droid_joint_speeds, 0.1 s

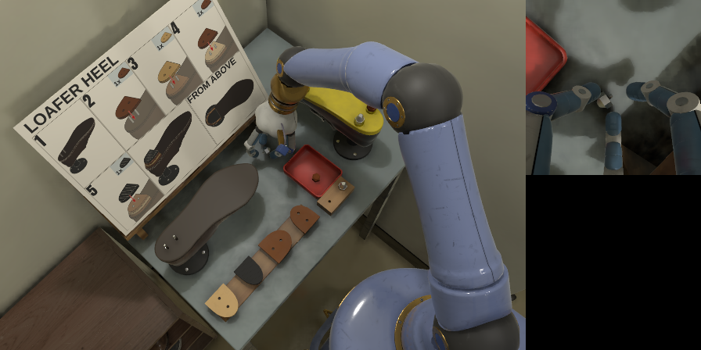R joints 31 48 15 89 12 47 -45, 572 -98 31, 8 33 -94, 95 26 18, 31, tips 0 -24 147, 21 12 147, -20 12 146. Torso joints 514. Base. Camera 206 227 1008, 30 -26 -92, -74 -68 -5

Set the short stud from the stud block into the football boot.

[-0.01, 0.06, 0.00, 0.00, 0.00, -0.07, -0.01, 0.78, 0.000, 0.000, 0.000, 0.000, 0.000, 0.000, 0.000, 0.000, 0.000, 0.000, 0.000, 0.000, 0.00]
